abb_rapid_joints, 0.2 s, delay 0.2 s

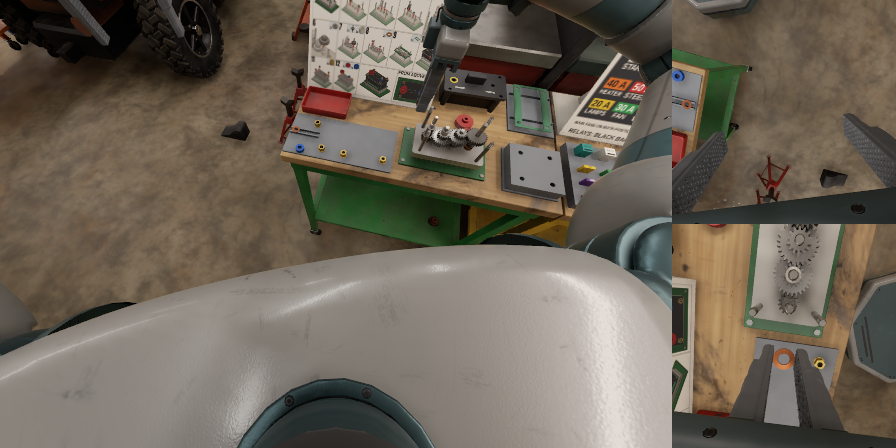R joints 85 55 -77 115 91 -99 -6, 539 -301 155, 0 0 -100, -91 40 0, 23. L joints 107 39 -90 85 -78 102 -133, 657 267 294, 0 0 -100, 0 100 0, 128. Torso joints 685. Head -10 69. Camera 111 -10 557, 35 -6 -93, -17 -98 0
T_ROB_R: MoveAbsJ [85.3,55.2,-76.9,115.5,91.3,-99.2,-6.2], vmax, fine, tool0;
T_ROB_R: g_MoveTo 22.9;
T_ROB_L: MoveAbsJ [107.1,39.5,-89.6,85.3,-77.7,102.2,-132.7], vmax, fine, tool0;
T_ROB_L: g_MoveTo 128.0;
Set_torso [684.9];
Set_head [-10.1,68.8];

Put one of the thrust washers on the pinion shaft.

T_ROB_R: MoveAbsJ [83.2,62.0,-76.4,117.5,90.6,-98.1,-11.0], vmax, fine, tool0;
T_ROB_R: g_MoveTo 0.3;
T_ROB_L: MoveAbsJ [107.1,39.4,-89.6,85.2,-77.7,102.1,-132.8], vmax, fine, tool0;
